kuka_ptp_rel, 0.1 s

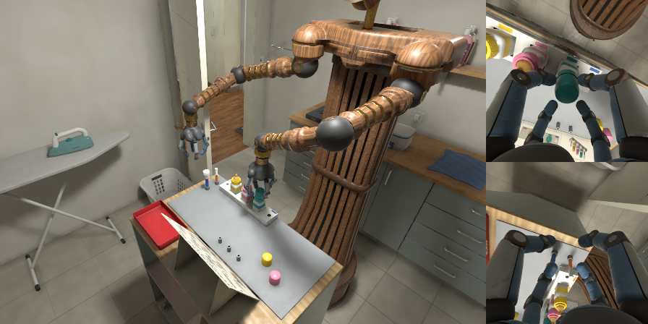R joints 89 73 -102 101 -109 81 39, 539 -597 193, 0 0 -100, -92 40 0, 62, tips 0 -41 179, 41 0 178, 0 41 179, -41 0 179. L joints 1 89 -122 105 -101 60 -92, 464 -141 164, 0 0 -100, -94 34 0, 59, tips 0 39 179, 40 0 178, 0 -40 179, -40 0 178. Torso joints 565. Base. Camera 1236 554 1058, -56 -60 -57, -74 67 2

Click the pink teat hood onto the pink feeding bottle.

L: PTP_REL {A1 0.35, A2 0.77, A3 0.61, A4 0.71, A5 0.70, A6 0.48, A7 0.66}
L: GRIP(59.6)
